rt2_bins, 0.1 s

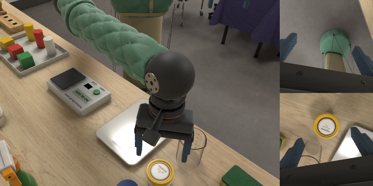R 1065 45 128, 9 -1 -100, -17 -99 0, 92. L 571 294 274, 0 0 -100, 0 -100 0, 110. Camera 1390 -5 601, -75 0 -67, 0 100 0

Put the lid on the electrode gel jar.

0 128 128 129 128 128 128 42 128 128 128 128 128 128 0
